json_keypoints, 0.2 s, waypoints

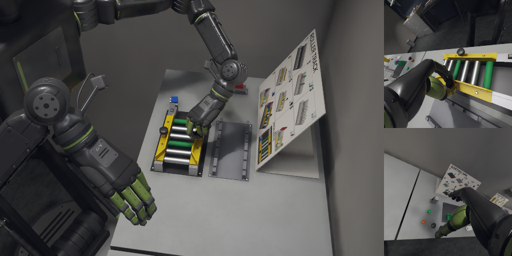R 488 -229 373, 0 0 -100, 100 0 0, 96, tips 15 -12 123, 21 106 124, 4 106 125, -13 107 122, -28 104 102. L 407 248 81, -1 -1 -100, 46 89 -1, 20, tips 17 -28 125, 24 -62 126, 6 -62 125, -10 -43 56, -22 -42 51. Base. Camera 807 -580 991, -33 64 -70, 88 47 1
{"right": {"points": [488.1, -228.6, 492.9, 429.8, -228.7, 373.1, 545.8, -228.7, 372.8], "thumb": [15.0, -11.9, 123.1], "index": [21.1, 105.6, 124.2], "middle": [3.9, 106.2, 125.3], "ring": [-12.5, 106.7, 121.6], "little": [-28.2, 104.4, 102.2]}, "left": {"points": [407.5, 248.8, 201.1, 415.9, 265.8, 81.0, 397.6, 230.5, 81.3], "thumb": [16.6, -27.6, 124.6], "index": [24.3, -62.3, 125.9], "middle": [6.4, -62.5, 125.0], "ring": [-10.3, -43.3, 56.2], "little": [-22.2, -41.7, 51.2]}, "base": [0.0, 0.0, 0.000]}

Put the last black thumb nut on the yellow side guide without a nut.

{"right": {"points": [487.8, -228.8, 492.9, 429.7, -228.8, 373.0, 545.7, -228.8, 372.9]}, "left": {"points": [407.0, 248.8, 199.9, 416.2, 255.9, 79.8, 395.7, 241.2, 80.0], "thumb": [16.3, -42.9, 120.5], "index": [22.9, -54.6, 123.7], "middle": [6.2, -56.7, 122.9], "ring": [-10.4, -42.8, 56.5], "little": [-21.5, -41.6, 52.1]}, "base": [0.0, -0.1, 0.000]}
